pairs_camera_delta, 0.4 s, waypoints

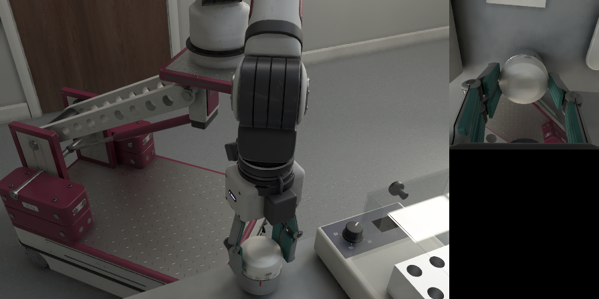R 48 139 593, 1 80 60, -90 27 -34, 61. Camera 521, -1 -81 -59

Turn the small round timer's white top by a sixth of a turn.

position x=+0 y=+4 z=+2 rotation rx=-0.3 ry=+15.6 rz=+12.0 grip=-9
